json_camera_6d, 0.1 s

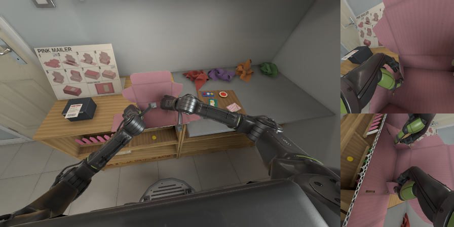R -4 -37 663, 15 1 99, -97 -19 15, 0, tips 14 44 121, 20 57 124, 4 54 122, -10 43 56, -22 42 51. L -174 6 639, 11 23 97, 69 68 -23, 26, tips 15 -26 124, 24 -69 126, 6 -67 125, -10 -41 65, -21 -39 59. Base. Head -8 52. Camera 542, 0 -62 -79
{"right": {"position": [-0.004, -0.037, 0.663], "rotation": [-0.193, 0.981, 0.020, -0.969, -0.194, 0.152], "gripper": 0.000, "thumb": [0.014, 0.044, 0.121], "index": [0.020, 0.057, 0.124], "middle": [0.004, 0.054, 0.122], "ring": [-0.010, 0.043, 0.056], "little": [-0.022, 0.042, 0.051]}, "left": {"position": [-0.174, 0.006, 0.639], "rotation": [0.714, -0.695, 0.084, 0.692, 0.682, -0.235], "gripper": 0.026, "thumb": [0.015, -0.026, 0.124], "index": [0.024, -0.069, 0.126], "middle": [0.006, -0.067, 0.125], "ring": [-0.010, -0.041, 0.065], "little": [-0.021, -0.039, 0.059]}, "base": [0.000, 0.000, 0.000], "head": [-0.141, 0.906]}

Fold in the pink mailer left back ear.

{"right": {"position": [-0.004, -0.034, 0.665], "rotation": [-0.193, 0.981, 0.014, -0.969, -0.193, 0.152], "gripper": 0.000, "thumb": [0.022, 0.074, 0.103], "index": [0.020, 0.039, 0.116], "middle": [0.005, 0.039, 0.113], "ring": [-0.010, 0.044, 0.055], "little": [-0.021, 0.041, 0.051]}, "left": {"position": [-0.164, 0.003, 0.642], "rotation": [0.739, -0.669, 0.081, 0.669, 0.715, -0.203], "gripper": 0.025, "thumb": [0.015, -0.027, 0.124], "index": [0.024, -0.066, 0.125], "middle": [0.006, -0.067, 0.125], "ring": [-0.010, -0.040, 0.066], "little": [-0.021, -0.039, 0.059]}, "base": [0.000, 0.000, 0.000], "head": [-0.141, 0.906]}
